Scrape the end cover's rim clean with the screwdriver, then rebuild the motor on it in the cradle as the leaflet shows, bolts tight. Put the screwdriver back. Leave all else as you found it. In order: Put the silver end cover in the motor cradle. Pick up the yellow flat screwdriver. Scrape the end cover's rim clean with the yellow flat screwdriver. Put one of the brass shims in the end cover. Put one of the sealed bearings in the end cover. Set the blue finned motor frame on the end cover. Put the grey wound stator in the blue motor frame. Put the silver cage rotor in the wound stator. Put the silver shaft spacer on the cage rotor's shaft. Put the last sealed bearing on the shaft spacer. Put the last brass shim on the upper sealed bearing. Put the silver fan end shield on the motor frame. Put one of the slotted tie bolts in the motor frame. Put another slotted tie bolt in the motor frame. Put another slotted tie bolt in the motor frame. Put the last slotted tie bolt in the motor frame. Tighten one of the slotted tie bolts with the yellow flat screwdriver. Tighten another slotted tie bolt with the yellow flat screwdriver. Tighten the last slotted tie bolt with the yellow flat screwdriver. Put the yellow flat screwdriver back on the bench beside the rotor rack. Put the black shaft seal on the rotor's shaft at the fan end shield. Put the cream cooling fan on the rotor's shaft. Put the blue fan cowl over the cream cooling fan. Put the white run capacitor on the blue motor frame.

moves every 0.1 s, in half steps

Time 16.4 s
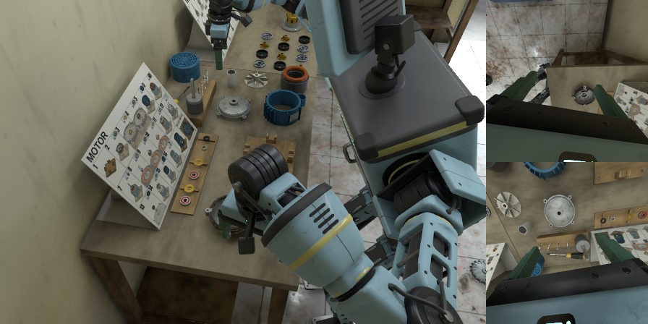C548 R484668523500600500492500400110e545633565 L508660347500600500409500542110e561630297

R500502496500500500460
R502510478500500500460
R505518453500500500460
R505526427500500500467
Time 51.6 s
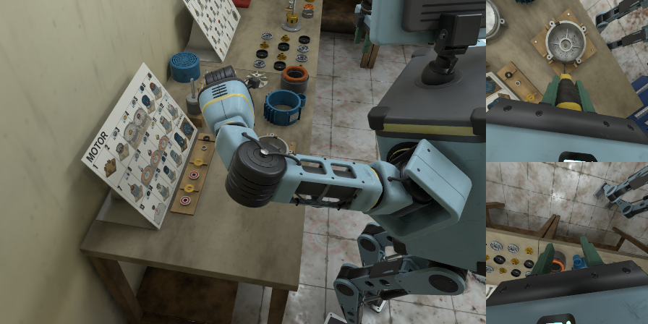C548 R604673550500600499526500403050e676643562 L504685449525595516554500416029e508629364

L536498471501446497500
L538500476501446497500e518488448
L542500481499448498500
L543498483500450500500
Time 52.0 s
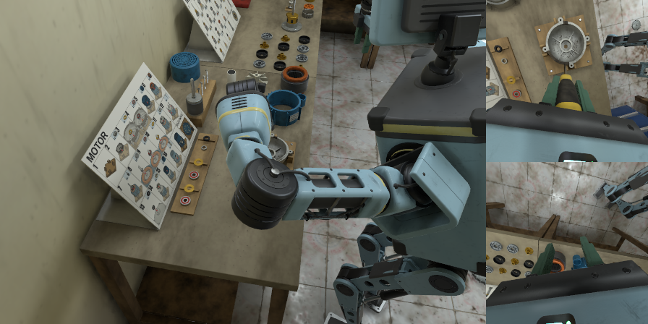C548 R604673550500600499526499403050e676643562 L513685443517595525583500444029e512626352

L542498487504466505500
L545500493504486511500
L549500498504508516500
L549498500501522513500
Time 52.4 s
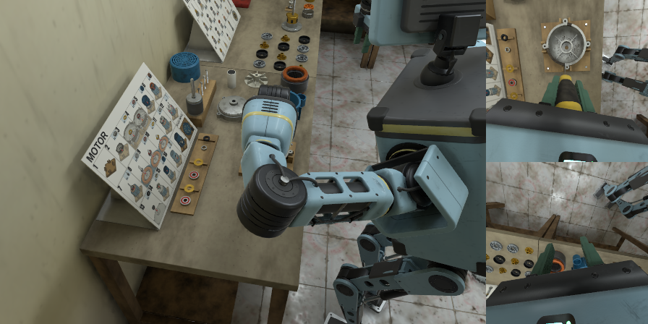C548 R604673550500600499526500403050e676643562 L521684441501595531589514457030e514624348

L531488496499516503500
L500480494495504493500
L455472505481502486500
L416464523469508487500e476498574
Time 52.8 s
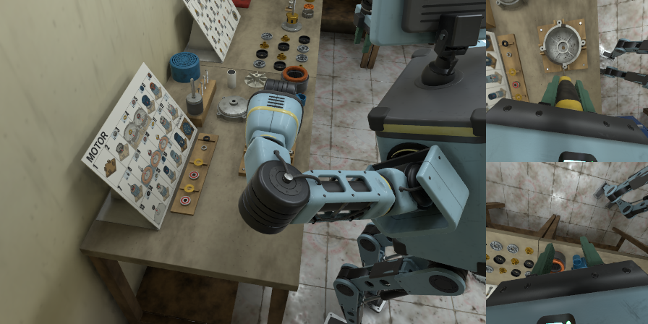C548 R604673549500600500526500403050e676643562 L520680441503596527586511451030e514622350

L418468531470510490500
L455484518484506493500
L486494503
hold
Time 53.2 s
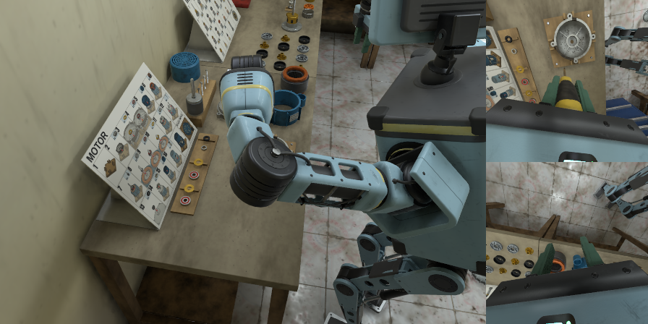C548 R604673550500600499526500403050e676643562 L509676445509599513584499446029e511622361

hold
hold
hold
hold
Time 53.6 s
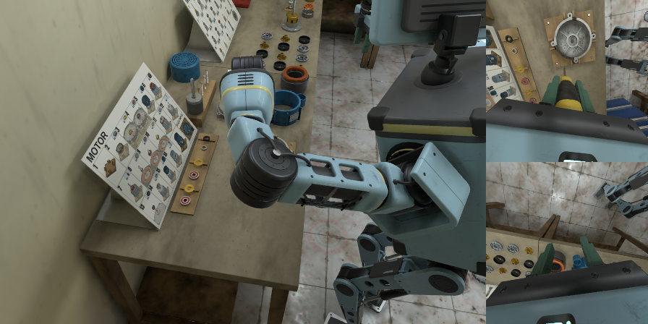C548 R604673550500600499526500403050e676643562 L509676445509599513584500446029e511622361

L517502495511492500500
L533508491521486498500
L546510486532482498500
L552514485536480498500
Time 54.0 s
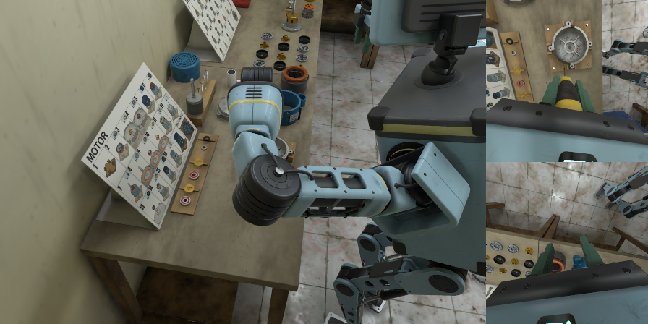C548 R604673550500600499526500403050e676643562 L515678443507596528589507454029e512626351

L539522491525486499500
L520528501510494498500
L493524509503494497500
L470516512500492496500
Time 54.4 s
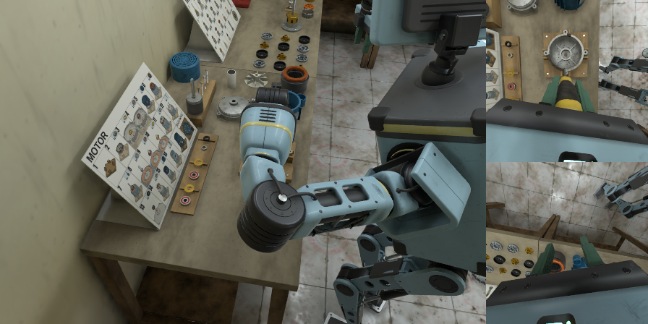C548 R604673550500600499526500403050e676643562 L520682443506591540592511463029e514630344

L448514516497494488500e491502521
L432514523493502483500
L433514531495522493500
L454512536497546499500
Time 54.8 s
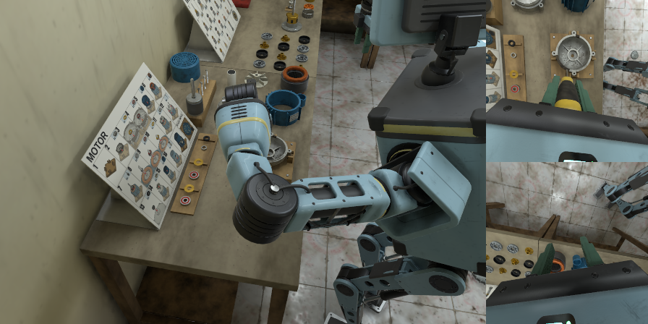C548 R604673549500600500526500403050e676643562 L508682447517591537591500458029e511631350

L469512540500558500500
L471512546503558503500
L474514549505558502500e485506581
L478514554506558504500e489508586
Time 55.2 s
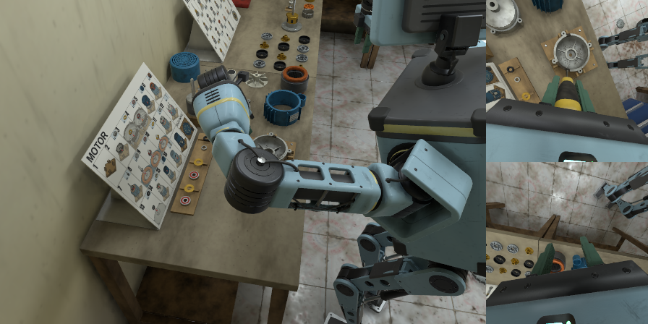C548 R604673549500600500526500403050e676643562 L502682454534591522563496422029e506632368

L483514559509556505500e493514589
L490514560509556505500e498514587
L501514556507558501500e506514590
L503514561512558502500
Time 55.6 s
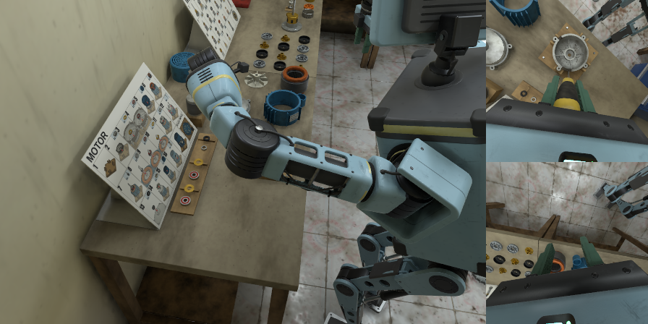C548 R604673549500600500526500403050e676643562 L499682464540591504523494403031e506634391

L507514562513556501500
L515514554508558499500
L521510548504560499500
L525506550509554496500
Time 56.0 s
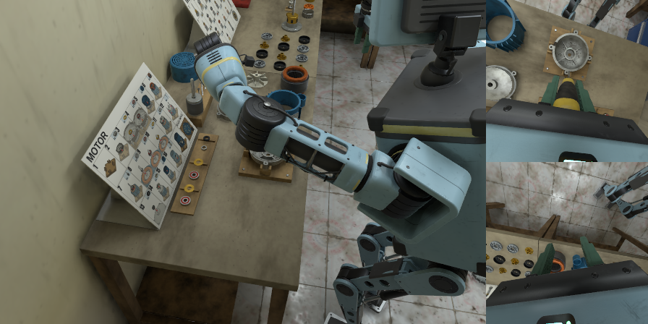C548 R604673549500600500526500403050e676643562 L501683474538591486479494403031e512636412

L513496533513532495500
L501484514515512494500
L495480504517510495500
L497484503513522495500e503490497
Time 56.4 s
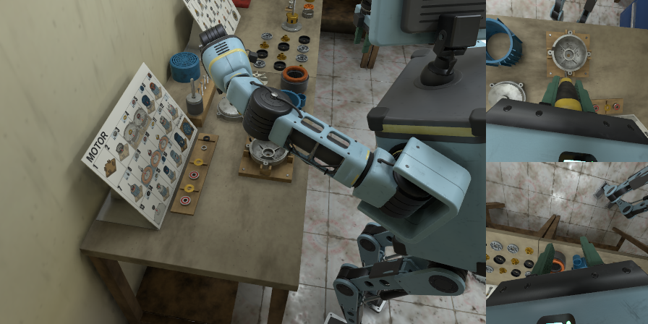C548 R604673550500600500526500403050e676643562 L502681477536591481461497408029e515636418

L513494521507548497500e527492545
L536498546504574499500e556498581
L554502554500586500500e567498585
L560498547500588500500e561488566
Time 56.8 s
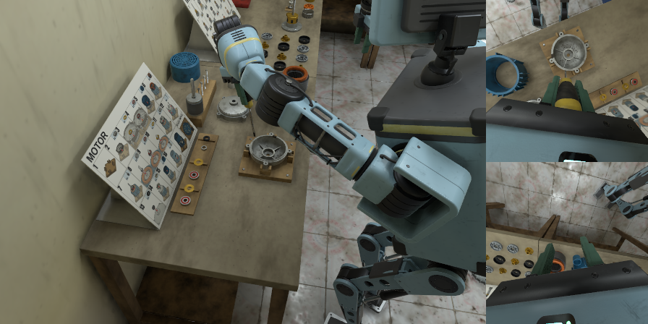C548 R604673550500600499526500403050e676643562 L508680485525591468422500437029e525635431

L565498532500588500500e541480537
L568498520500588500500e523474514
L570500509500588500500e513458495
L566502499500580500500e508452488
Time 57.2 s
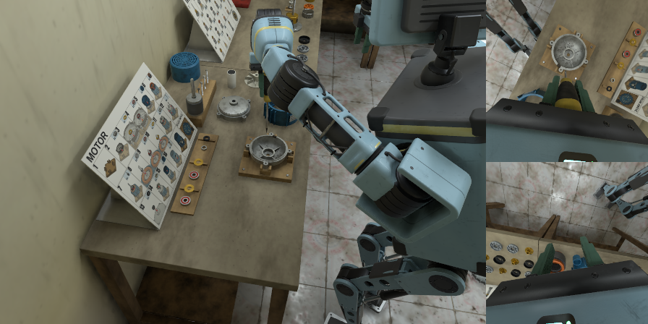C548 R604673550500600499526500403050e676643562 L523680490499591459400499500029e531629435

L540510493499548498500
L513518488499516498500
L509518490
L523516488500502500500
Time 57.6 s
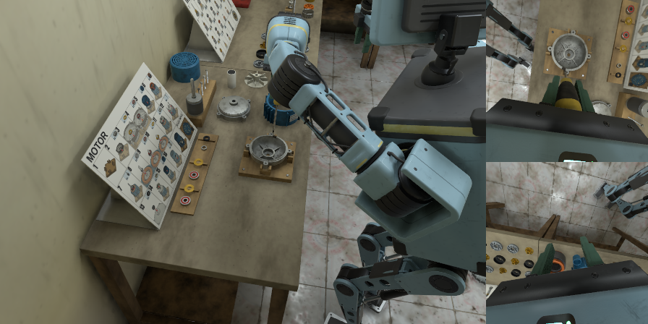C548 R604673550500600499526500403050e676643562 L529682489489592461403498523029e531625433

L542518481497518497500
L553518477497536493500
L550516469496546489500e490490485
L533504470498546494500
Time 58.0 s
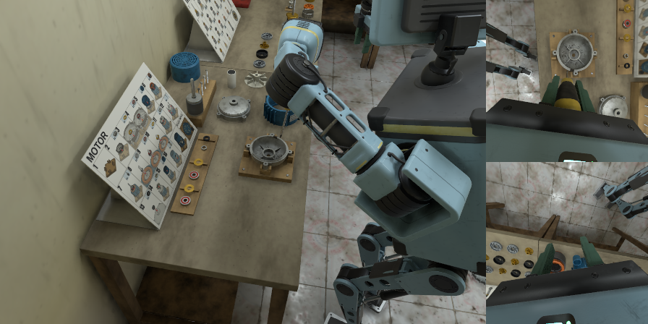C548 R604673550500600499526499403050e676644562 L539684484481591464411500546029e529623430

L526498468500548500500
L521498472500544500500
L510488492500526500500
L498476512501512497500
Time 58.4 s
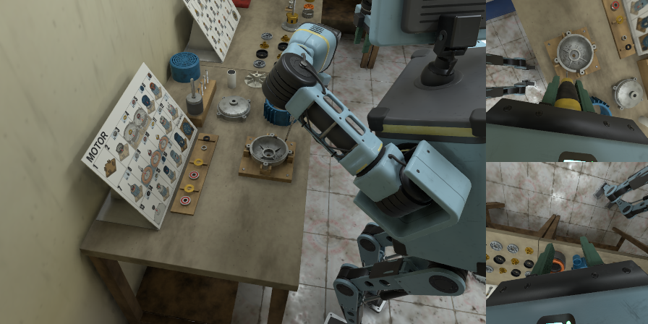C548 R604673549500600500526500403050e676643562 L543683479471591471428499570029e527620425

L496464510508520488500
L497460499514532481500e474482452
L500472494512524487500
L501490497505510496500
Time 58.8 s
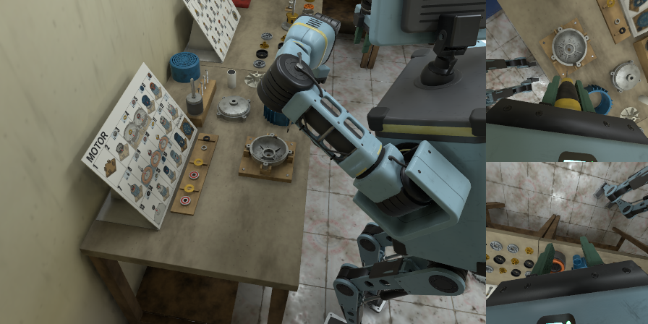C548 R604673549500600500526500403050e676643562 L543676479476596483441500581029e524617419

hold
hold
hold
hold
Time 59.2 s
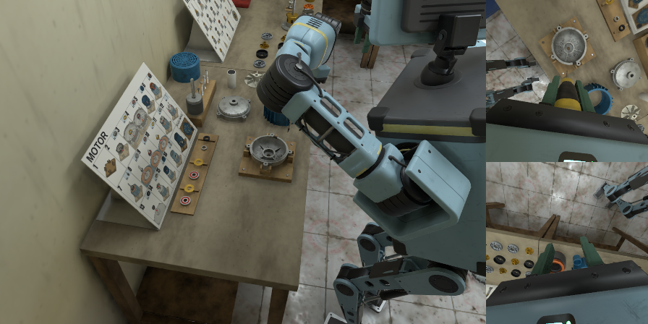C548 R604673550500600499526500403050e676643562 L543676480476596484442500582029e524617419

hold
hold
L494504507496488506500
L486508514490474513500
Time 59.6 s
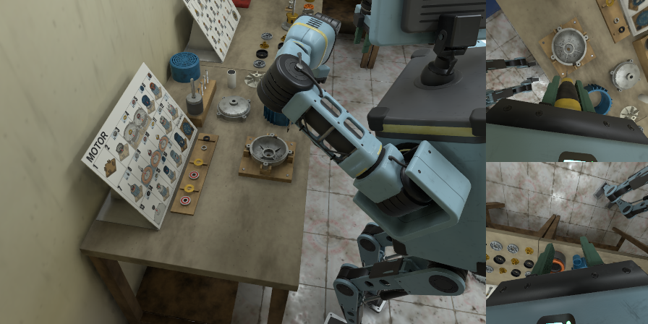C548 R604673549500600500526500403050e676643562 L542676480475595481439500579029e525617420

L484512519483464517500e541502553
L482516520481462518500e554494558
L484524513486472514500e536504542
L484532504494484507500e513512521
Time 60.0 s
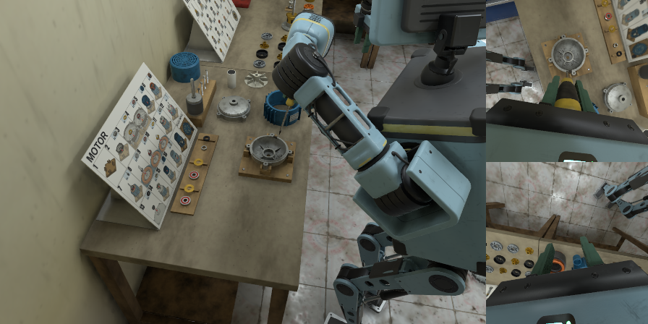C548 R604673550500600499526500403050e676643562 L538680484471588463421500562029e533617431

L480528504e500516511
L472514511500496500500
L457514522500476500500
L438514527501454504500
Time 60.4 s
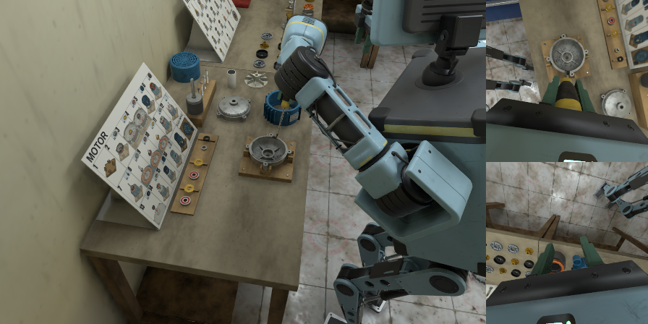C548 R605673549500600500526500403050e676643562 L534682486478588457415504552029e534622435

L430514519505446507500
L438514506503446507500
L440514496502446510500
L446512494502450510500e497524510
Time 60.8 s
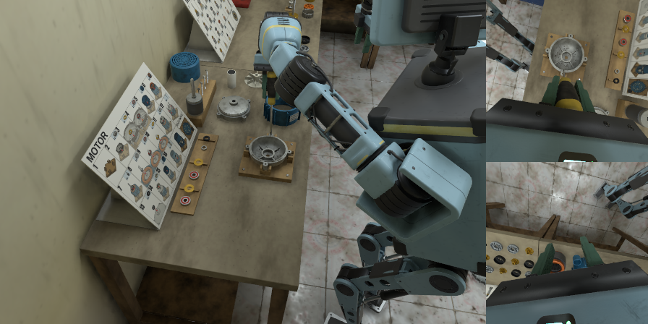C548 R605673550500600500526500403050e676643562 L523682489499588452401505511030e535631440

L464504497501470513500
L496490501502488510500
L505470496518480508500
L502456488535468506500
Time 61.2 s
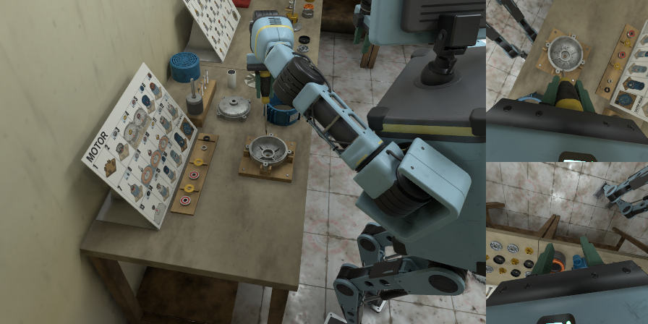C548 R604673550500600499526499403050e676643562 L519679489503590457400499491029e533629437

L499466487526474500500
L500488496510490498500
hold
hold
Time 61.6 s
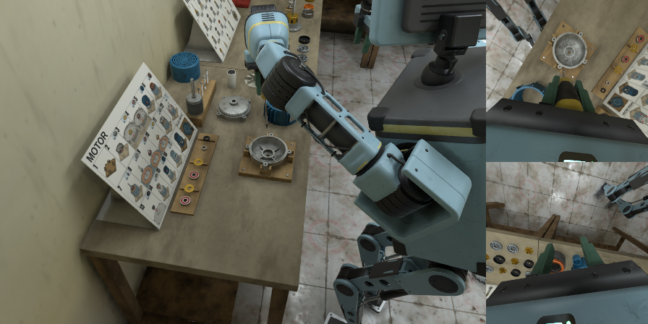C548 R604673550500600499526500403050e676643562 L519675488506595469402500480029e527623428

L500498500
hold
hold
hold
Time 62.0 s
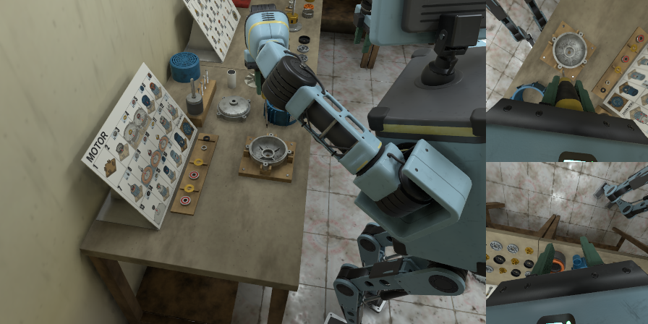C548 R604673549500600500526500403050e676643562 L519675488506595469402500480029e528623428

R492514486500514500506 L496488478503500501500e489476472
R484530470500528500500 L490474452505502502500
R476544451500542500500 L484464427509504501500
R472554440500554500500 L481462411511504500500
